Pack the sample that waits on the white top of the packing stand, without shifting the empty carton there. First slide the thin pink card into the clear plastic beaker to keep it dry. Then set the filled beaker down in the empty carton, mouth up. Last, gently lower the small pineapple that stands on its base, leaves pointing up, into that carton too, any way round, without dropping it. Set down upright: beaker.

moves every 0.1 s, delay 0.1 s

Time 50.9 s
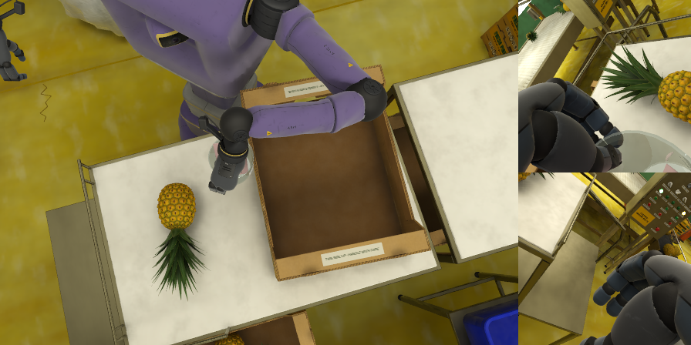C580 R343747365499600500498500400035t517515606i526565607m507565607e322706461 L485739288503600507533493594000t517467605i526454606m507454606e564711332

L553494490500510499500
L553497491500510499500
L554501491501509499500
L553503491501509500500
L553506492500510500500
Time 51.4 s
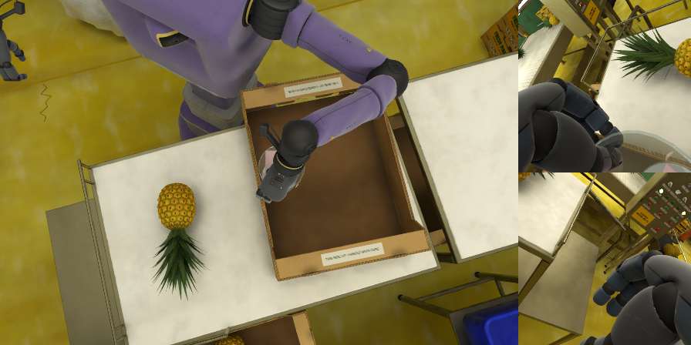C580 R343747365499600500498500400035t517515606i526565607m507565607e322706460 L513737282504600507549492587000t517467605i526454606m507454606e576719347

Re500499499 L552509492500510499500e511514519
L552510492500510499500
L551510491500509499500
L552511492500509499500
L552511492500510499500
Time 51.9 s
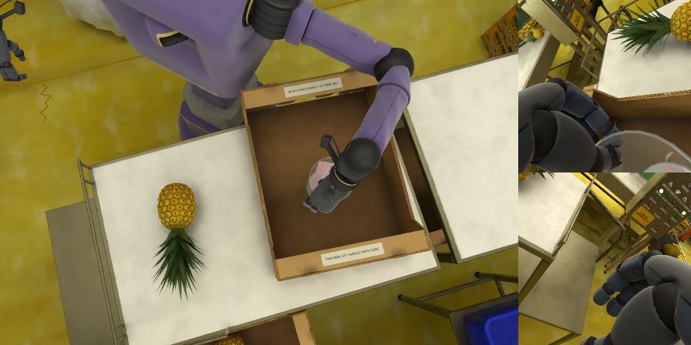C580 R343747365499600500498500400035t517515606i526565607m507565607e322705460 L541743277505600506564492577000t517467605i526454606m507454606e581724355

L552511492500510499500
L550514492500509499500
L543523493500508500500t501483493
L534533495500507500500
L521542498e498507499
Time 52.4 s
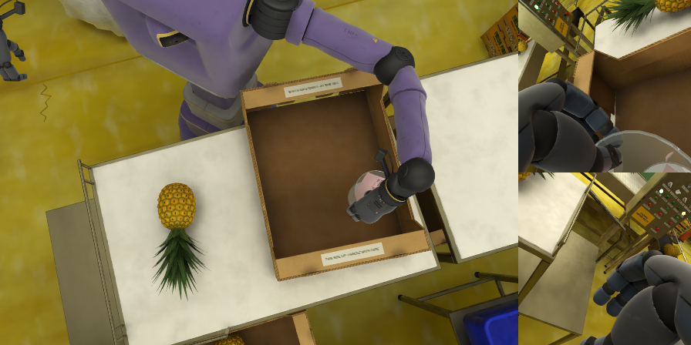C580 R343747365499600500498500400035t517515606i526565607m507565607e322705460 L569756272505600505576493565000t517467605i526454606m507454606e580724354

L509546500500502499500e500507501
L502540501
L500532502
L499522502499500500500
L499516502
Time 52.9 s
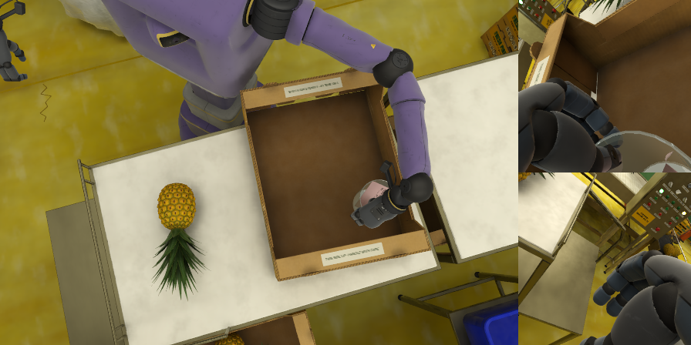C580 R343747365499600500498500400035t517515606i526565607m507565607e322705460 L571775272506600505577492563000t517467605i526454606m507454606e580726354

L499514502
L499512501
L500507501
hold
hold
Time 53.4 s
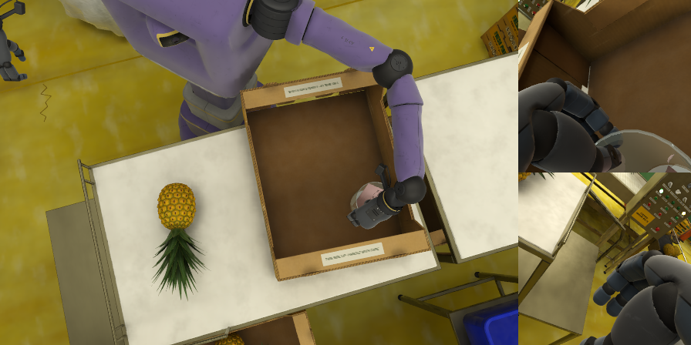C580 R343747365499600500498500400035t517515606i526565607m507565607e322705460 L571781272506600504577492563000t516467605i526455606m507455606e580726354

L501500502
hold
L501502502
L501503502
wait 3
Lt501491497i500506497m500503499
Lt499500500i500499500m500499500
Lt500502500i500498500m500498500
Lt500504500i500496500m500496500
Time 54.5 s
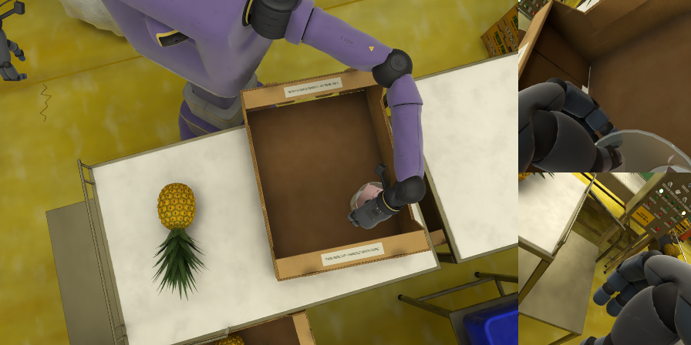C580 R342747366499600500498500400035t517515606i526565607m507565607e322705460 L571781272506600504577492563000t516468605i526454606m507454606e580726354

Lt500510500i500489500m500489500
Lt501518500i500482500m500484500
Lt501513500i500485500m500485500
hold
Lt500502500i500497500m500497500
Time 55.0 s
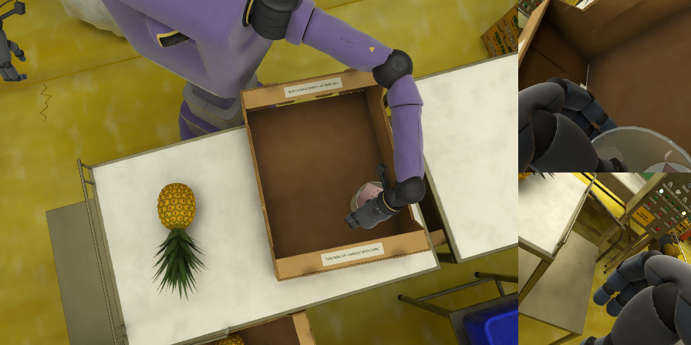C580 R343747365499600500498500400035t517515606i526565607m507565607e322705460 L571782272506600505577492563032t517484605i526436606m507436606e580726354

hold
hold
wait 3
L499492501
L500480501
L497466502
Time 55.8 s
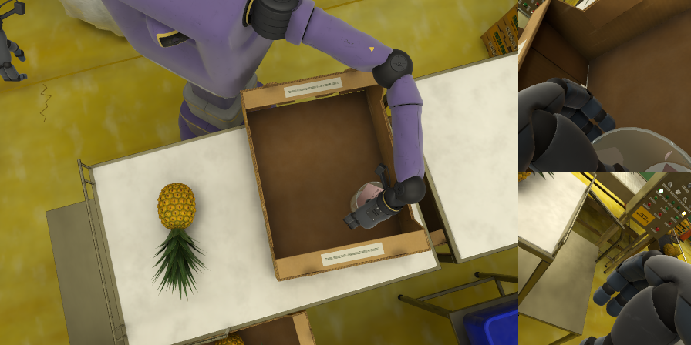C580 R343747365499600500498500400035t517515606i526565607m507565607e322705460 L571778272506600505577492563034t517485606i526435606m507435606e580726354

L490457503500501500500
L477460503500503501500
L462474504500506501500
L451486504499508501500
L447492504499508501500
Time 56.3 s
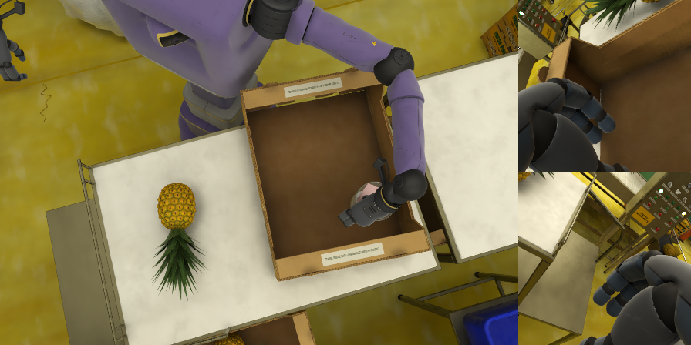C580 R343747365499600500498500400035t517515606i526565607m507565607e322705460 L556763273506600504582493557034t517485606i526435606m507435606e580724354

L447494505500508501500
L447494505500508501500
L447494505500508501500
L446494504499508502500
L447495505499508502500
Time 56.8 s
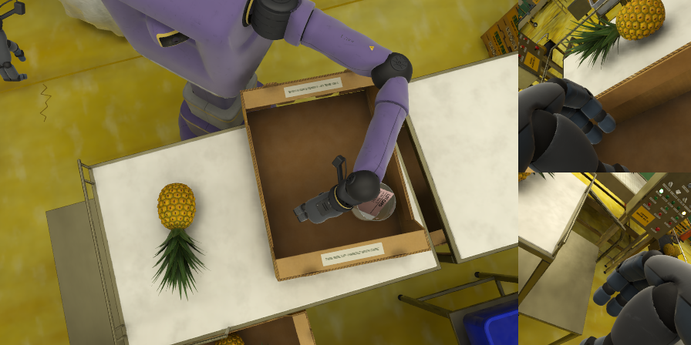C580 R343747365499600500498500400035t517515606i526565607m507565607e322705460 L530760274505600503589494546034t517485606i526435606m507435606e577721347

L448496505500507501500
L447497504500507501500
Re500501499 L447499504499507501500e481488476
L447500504499507502500
L448500504499507502500
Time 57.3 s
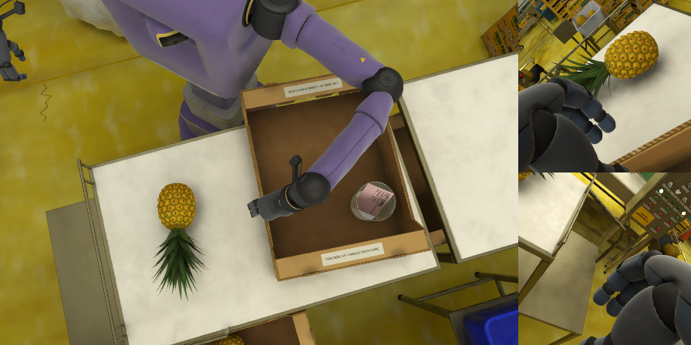C580 R343747365499600500498500400035t517515606i526565607m507565607e322705460 L501760275503600501594496533034t517485606i526435606m507435606e568716335

L448503505500507501500
L448503505500507501500
L447504504500507501500e465489474
L448505504499506501500e464490476
L448505504499506501500e462492478
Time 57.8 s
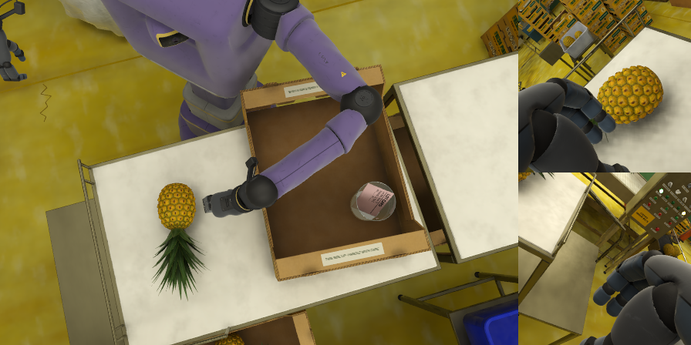C580 R343747365499600500498500400035t517515606i526565607m507565607e322706461 L473762276502600501598498521034t517485606i526435606m507435606e551711322

L448506505499506501500
L449506504500506501500
L451505503500506502500
L461507503499505501500
L475510503499503501500
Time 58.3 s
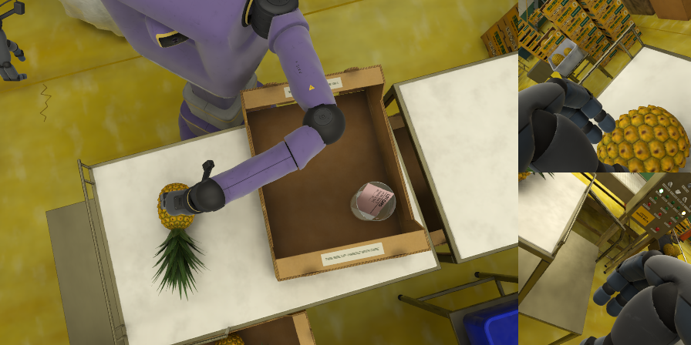C580 R342747365499600500498500400035t517515606i526565607m507565607e322706461 L445766278500600500599500510034t517485606i526435606m507435606e530711313

L489509502
L498505502
hold
hold
hold
